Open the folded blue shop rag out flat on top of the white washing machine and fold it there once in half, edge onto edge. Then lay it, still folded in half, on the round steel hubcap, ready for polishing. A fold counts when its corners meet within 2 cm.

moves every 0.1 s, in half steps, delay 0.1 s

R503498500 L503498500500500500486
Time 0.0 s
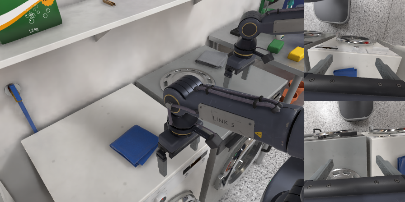C541 R576633422500600500425500434110e647558393 L518636342500600500425500434110e571558288

L496516518500520500500
L487544546500550500473
L480566565500570500500
L479570570500576500460
L479570570502578501471
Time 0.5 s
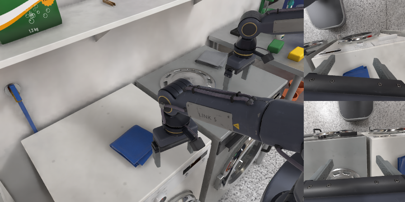C541 R576633422500600500425500434110e647558393 L514645352501600500407500464091e565559295

L479570570502578501472
L479570570502578501500
L479570570502578501489
L481568564502574501500
L484566553502566501500
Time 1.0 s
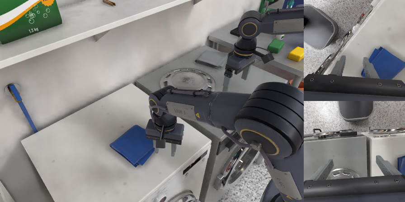C541 R576633422500600500425500434110e647558393 L508666371501600500407501538045e546567315

L490562538502546501500
L494556521502520501500
L500554510
L500552503
L503538500
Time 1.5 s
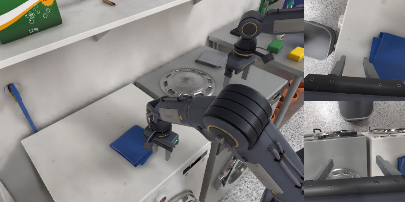C541 R576633422500600500425500434110e647558393 L506681377500600500417500556045e538574323

L501518498
L501502498
hold
hold
hold
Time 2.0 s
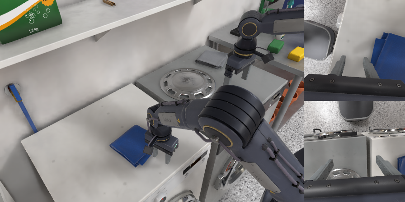C541 R576633422500600500425500434110e647558393 L506683377500600500417500556045e537575324

hold
L503496500
hold
hold
hold
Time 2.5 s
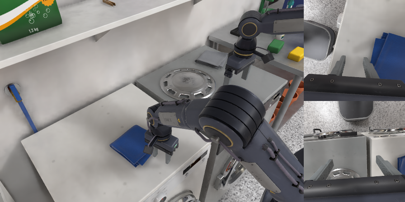C541 R576633422500600500425500434110e647558393 L506683377500600500417500556045e537575324

hold
L503502500
L503506500
L501508498
L501508498
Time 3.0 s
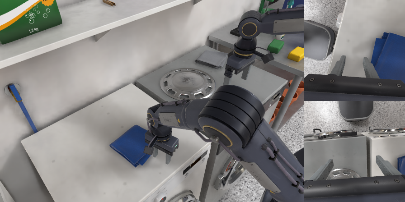C541 R576633422500600500425500434110e647558393 L506684377500600500417500556045e537576324

L501508498
L503508500
L503508500
L503508500
L501508498
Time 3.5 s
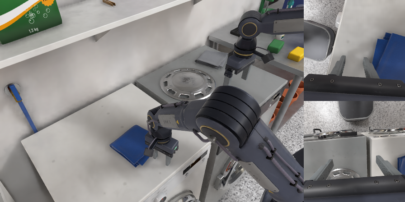C541 R576633422500600500425500434110e647558393 L506687377500600500417500556045e536576325

L501508498
L501508498
L503508500
L503508500
L503508500
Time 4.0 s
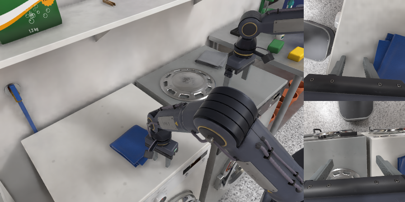C541 R576633422500600500425500434110e647558393 L506689377500600500417500556045e535578326

L503498500
hold
hold
hold
hold
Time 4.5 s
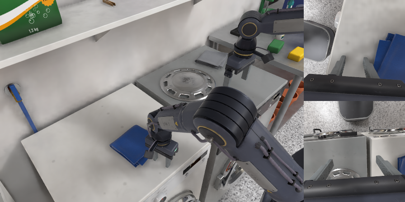C541 R576633422500600500425500434110e647558393 L506689377500600500417500556045e535578326

hold
L501494498
L504470498
L501446498500502503500
L487442510504508505500
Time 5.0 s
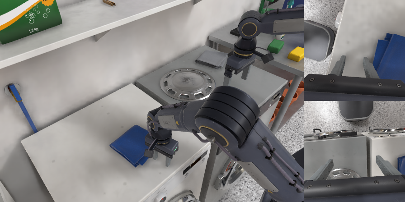C541 R576633422500600500425500434110e647558393 L506686377500600500417500556045e536577325

L468456521509512512500
L450472532512516517500
L442484539514518518500
L454506533510514513500
L474526520
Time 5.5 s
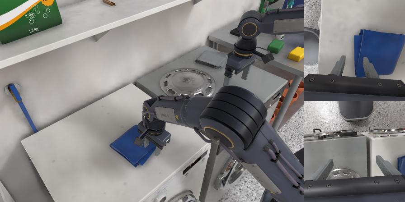C541 R576633422500600500425500434110e647558393 L495678384489599510426485565045e537576324

L490536510
L496532502
L501520498
hold
hold
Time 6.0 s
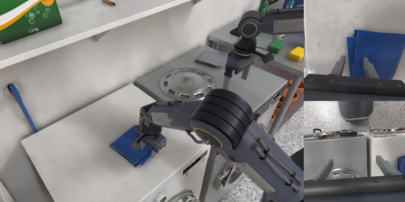C541 R576633422500600500425500434110e647558393 L493685385488599511426484566045e534579327

hold
L500498500502500501482
L499498502502500501466
L498498503
L499498504499500502461
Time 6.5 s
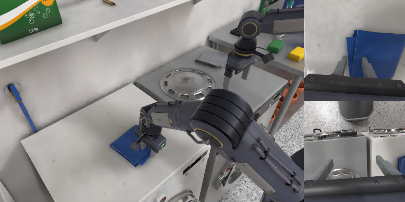C541 R576633422500600500425500434110e647558393 L493685386488599511426483565024e534579327

L500498503
L499500502
L499500502
L498498503
L498498503
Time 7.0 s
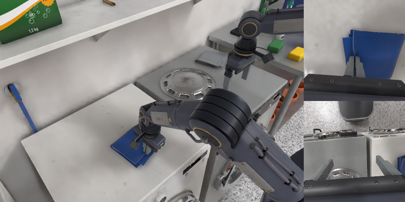C541 R576633422500600500425500434110e647558393 L492685386487599511426483566003e534580327

L498498503
L498498503
L498496503
L499496502
L499494502
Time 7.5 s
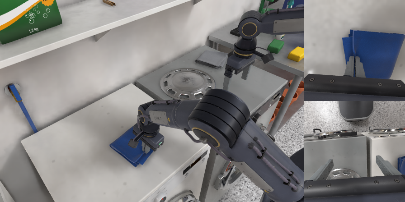C541 R576633422500600500425500434110e647558393 L491684387487599511426483566003e533580328

hold
hold
hold
L503496500500500500540
L504492498500500500540
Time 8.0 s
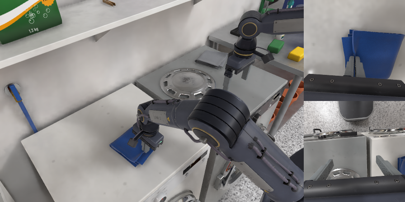C541 R576633422500600500425500434110e647558393 L491684388487599511426483566003e533580328

L505490496500500500540
L506490495500500500540
L511492493500500500540
L512494491500500500531
L512498491
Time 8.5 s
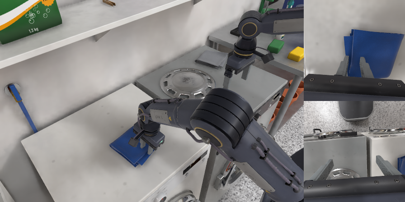C541 R576633422500600500425500434110e647558393 L492682386487599511426484566035e534579327

L509502492
L506512495
L504516498
L503512500
hold
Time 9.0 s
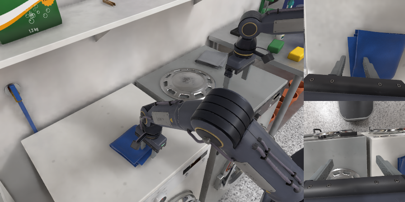C541 R576633422500600500425500434110e647558393 L493685385487599510426484566045e534579327

hold
hold
L500498500500500500482
L498498503500500500467
hold
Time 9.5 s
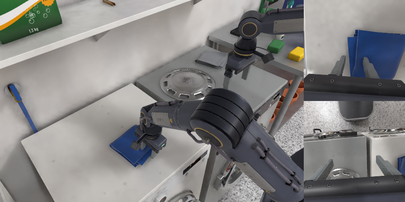C541 R576633422500600500425500434110e647558393 L493685385487599510426484566043e534579327

L499500504500500500465
hold
L499498502
L498498503
L498498503
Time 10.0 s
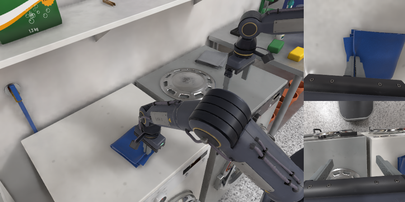C541 R576633422500600500425500434110e647558393 L492685386488599510426484565003e533580328

L498498503
L498498503
L498498503
L499496502
L499496502
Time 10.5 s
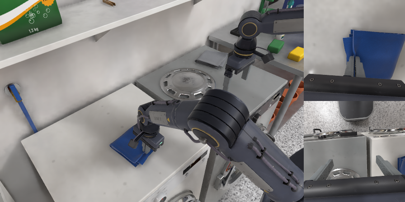C541 R576633422500600500425500434110e647558393 L491685387488599510426484566003e533581328

L499494502
L499496502
hold
hold
hold
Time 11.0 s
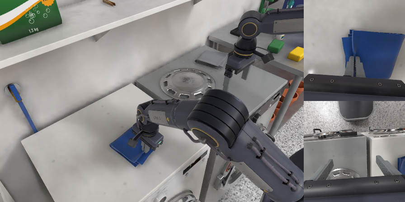C541 R576633422500600500425500434110e647558393 L491684388488599510426484566003e533581328

L504494498500500500540
L504492498500500500540
L505490496502500501540
L506492495502500501533
L511492493
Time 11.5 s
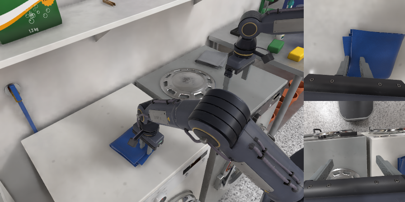C541 R576633422500600500425500434110e647558393 L491683387487599511426483565041e534580327

L513494490
L512498491
L509504492
L505512496
L502518497
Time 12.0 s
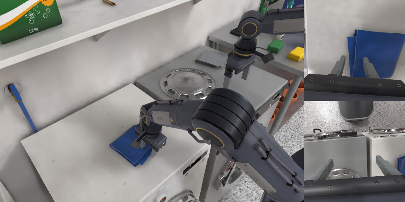C541 R576633422500600500425500434110e647558393 L493684385487599511426483565045e534579326

L503514500
hold
hold
hold
L500498500500500500482
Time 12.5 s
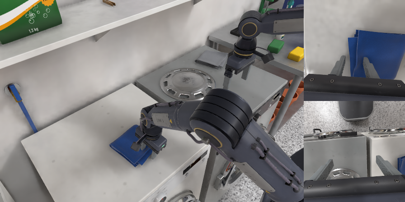C541 R576633422500600500425500434110e647558393 L493686385487599511426483565045e534579327

L499498502500500500466
L498498503
L498498503500500500461
L499498502
L499500502
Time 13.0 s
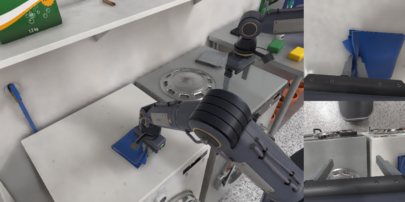C541 R576633422500600500425500434110e647558393 L492686386487599511426483565007e533580327

L499500502
L498498503
L498498503
L498498503
L498498503
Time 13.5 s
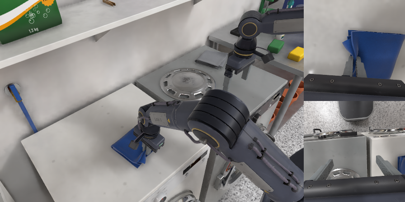C541 R576633422500600500425500434110e647558393 L492686387488599511426484565007e533580328

L498496503
L499496504
L500496503
L502496501
L500496500
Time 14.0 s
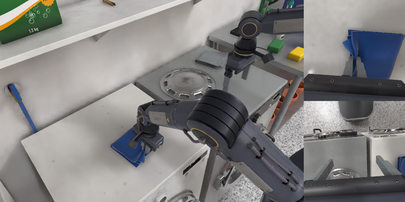C541 R576633422500600500425500434110e647558393 L491685388488599511426484565007e533581328

hold
hold
L517492485
L531482473
L539474467
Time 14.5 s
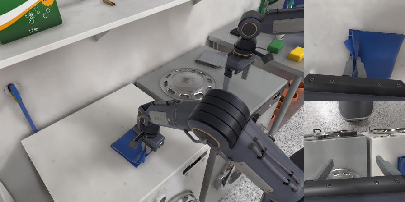C541 R576633422500600500425500434110e647558393 L493684385487599511426483565007e535578326

L537472468
L535470471
L531470476
L521480483
hold
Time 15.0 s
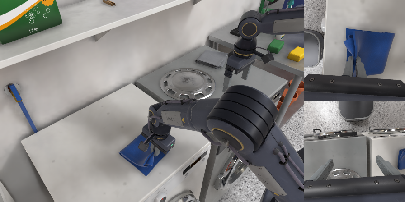C541 R576633422500600500425500434110e647558393 L501677379487599511426483565007e541571319

L503498500
L502498501
hold
hold
hold
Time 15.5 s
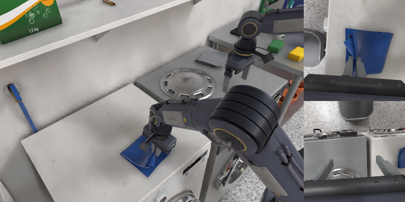C541 R576633422500600500425500434110e647558393 L501677379488599511426484565007e541571319

L504512498
L504526498
L505534496
L504528498500500500538
L506518495
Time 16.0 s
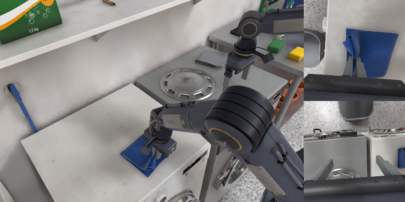C541 R576633422500600500425500434110e647558393 L502683378488599511426484566007e539573321

L506506495
L506498495
L505494496
L506492495
L508492493
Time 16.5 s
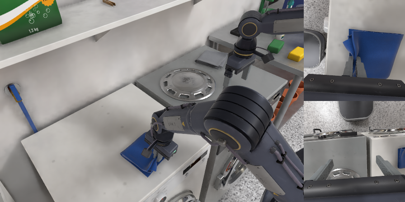C541 R576633422500600500425500434110e647558393 L502684377488599511426484565007e539573321

L505490491
L503488490
L501486486
L499486484
L500492487
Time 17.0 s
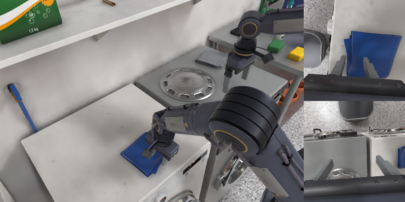C541 R576633422500600500425500434110e647558393 L503681374488599511426484565045e541571318

hold
hold
hold
hold
L496504492509500512504
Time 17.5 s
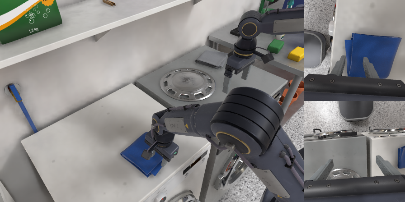C541 R576633422500600500425500434110e647558393 L503681374488599511426484565045e541571317

L494512485518500522500
L497516485516500518500
L501516493508500509500
L498518499
L502518501502500501500
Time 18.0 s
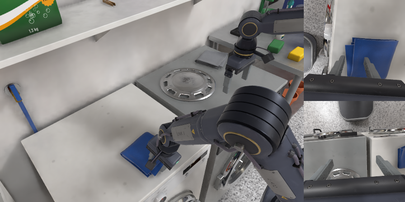C541 R576633422500600500425500434110e647558393 L501685371477595520429470563049e543570316

L502510501
hold
hold
hold
L501498498500500500495
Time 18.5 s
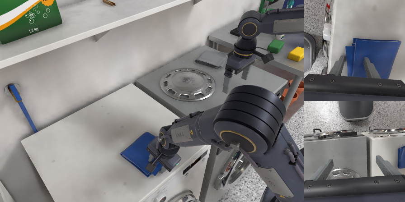C541 R576633422500600500425500434110e647558393 L501686372477595520429469563049e542570317

hold
hold
L503500500500500500505
L503500500500500500514
hold
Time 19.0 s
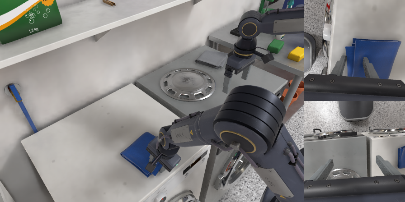C541 R576633422500600500425500434110e647558393 L501687371477595520429469563044e542570317

L500496500498500499497
L499494502495500496500
L499494502493500492493
L500494503489500489500
L499494502487500485490
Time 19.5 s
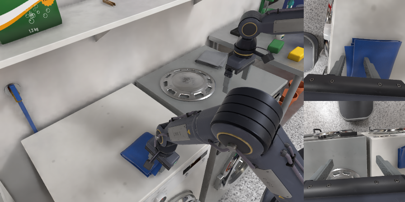C541 R576633422500600500425500434110e647558393 L501686372482597515427476564038e540572317

L500494503485500483496
L502496501488500486500
hold
hold
hold
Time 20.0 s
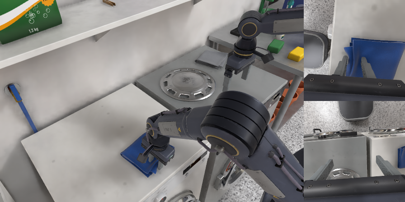C541 R576633422500600500425500434110e647558393 L500685372491599508426488566034e537574319

hold
hold
L499496502495500494493
L498494503489500489490
L495496506490500490490
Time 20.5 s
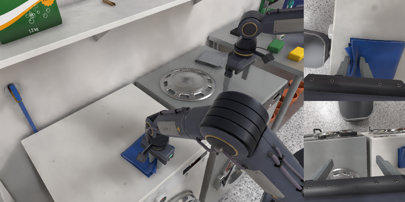C541 R576633422500600500425500434110e647558393 L500685373495600504425493566024e536576320

L495498506495500494490
L494498505497500498492
L495498504498500499493
L496498505500500500495
hold
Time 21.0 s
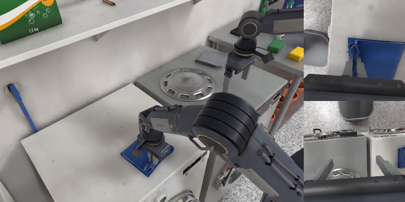C541 R576633422500600500425500434110e647558393 L498685374498600501425498566007e534578322

L499498502
L499498502
L499496502
L500494503
hold
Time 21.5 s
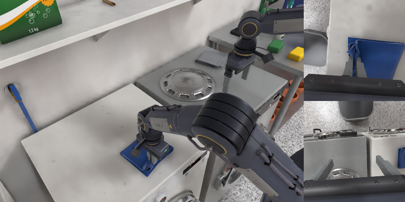C541 R576633422500600500425500434110e647558393 L498684374498600501425498566007e534578322

hold
hold
L504498498500500500540
L506496495500500500540
L508492493500500500540
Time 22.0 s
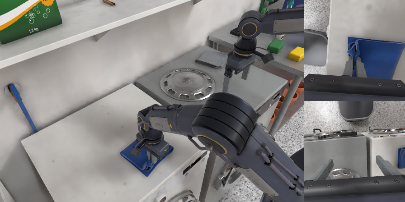C541 R576633422500600500425500434110e647558393 L498684375498600501425498566007e534578322

L508492493500500503540
L511492493505500506537
L511492493510500513500
L510492490517500521500
L512492491523500526500
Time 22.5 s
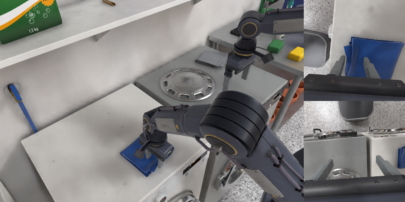C541 R576633422500600500425500434110e647558393 L500682373490599508426487566050e538573318

L511492489528500529500
L510492490525500530500
L511494493522502524500
L509496495518502522500
L506496495517500521500
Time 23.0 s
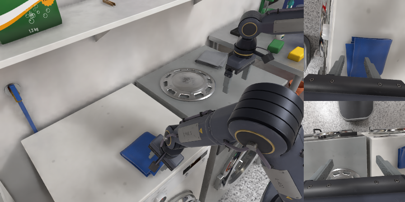C541 R576633422500600500425500434110e647558393 L502681370468590528433457560050e548566315

L507494498513500513500
L508494499
hold
hold
hold
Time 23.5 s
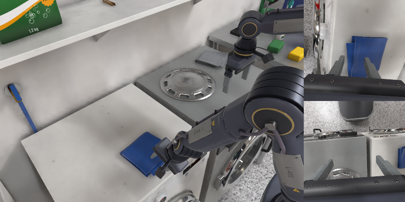C541 R576633422500600500425500434110e647558393 L503680370463587533435450558050e554563320

hold
hold
L501500498
hold
hold
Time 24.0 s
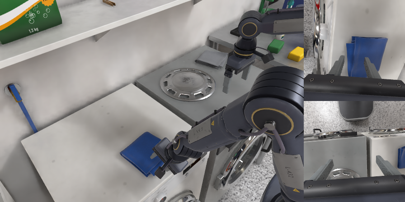C541 R576633422500600500425500434110e647558393 L503681370463587533435450558050e554563320

L502502501
L500508503
L496516505
L496516505
L498514503
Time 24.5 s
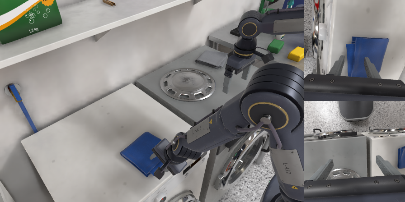C541 R576633422500600500425500434110e647558393 L502684371463587533435450558050e553565325

L498510503
L499510502
hold
hold
hold
